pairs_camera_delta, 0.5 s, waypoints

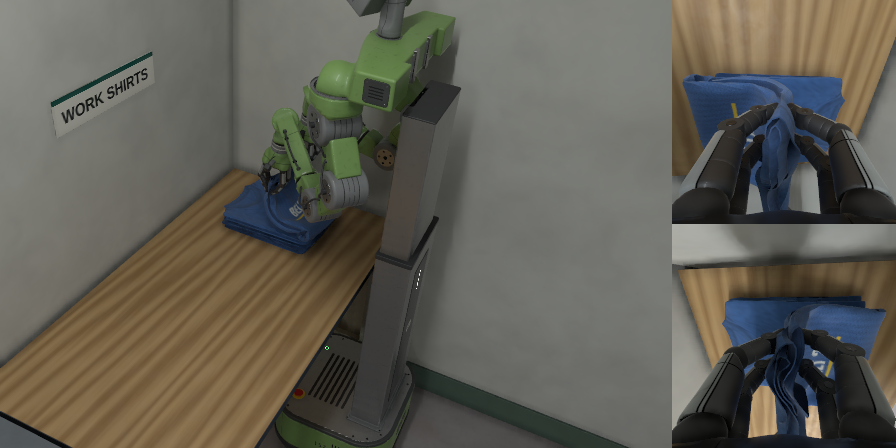R -123 -226 2287, -22 75 63, 89 42 -19, 2, tips 18 -1 146, 18 17 144, -18 8 148, -18 -9 147. L -205 -121 2134, -22 75 63, -89 -42 18, 1, tips 19 7 146, 18 -10 148, -18 -11 149, -18 8 145. Base. Camera 2195, 9 -80 -59

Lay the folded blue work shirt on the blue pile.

R: position x=-47 y=-16 z=+15 rotation rx=-5.3 ry=+6.5 rz=-9.7 grip=-2 thumb thumb_x=+1 thumb_y=+28 thumb_z=-20 index index_x=+0 index_y=-34 index_z=-19 middle middle_x=+0 middle_y=-43 middle_z=-34 ring ring_x=+0 ring_y=+43 ring_z=-32 | L: position x=-46 y=-16 z=+14 rotation rx=-5.2 ry=+6.4 rz=-9.3 grip=-1 thumb thumb_x=-1 thumb_y=-30 thumb_z=-20 index index_x=+0 index_y=+45 index_z=-33 middle middle_x=+0 middle_y=+46 middle_z=-34 ring ring_x=+0 ring_y=-41 ring_z=-30 | base forward=+0 left=+0 turn_left=+0.0
